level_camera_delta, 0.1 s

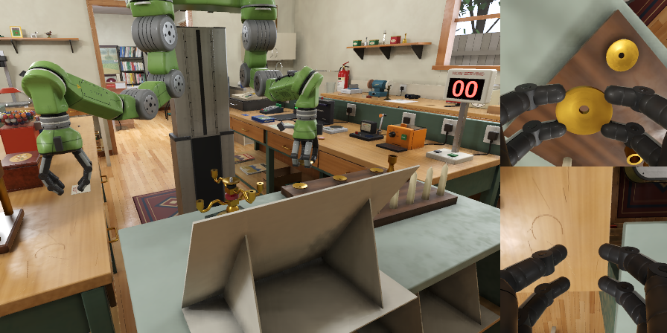R -461 291 713, 0 100 0, 89 0 45, 29, tips 18 -23 147, 18 22 147, -18 22 147, -18 -22 147. L 166 320 907, 1 100 0, 41 -1 91, 32, tips 18 24 130, 18 -23 129, -18 -23 130, -18 24 130. Base. Camera 1321, -1 33 94, 100 2 0

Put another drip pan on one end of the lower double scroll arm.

R500500500500500500501t500500499i500500500m500500500r500500500 L453490473500499501485t500496499i500510496m500510496r500488496 B500500500
